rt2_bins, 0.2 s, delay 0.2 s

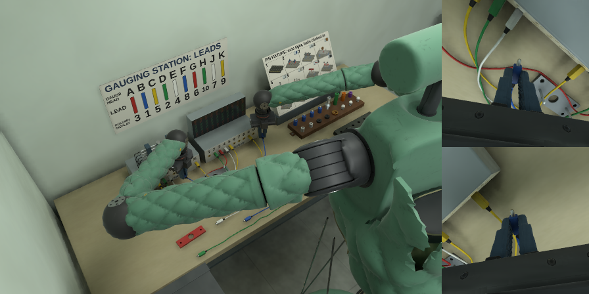R 735 140 84, 0 0 -100, -16 -99 0, 11. L 616 547 88, 0 0 -100, 64 -77 0, 11. Base. Camera -453 634 1332, 68 -17 -72, -29 -96 -5

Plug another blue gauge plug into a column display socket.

0 132 141 117 128 127 151 255 134 134 119 129 129 106 255 128 128 128
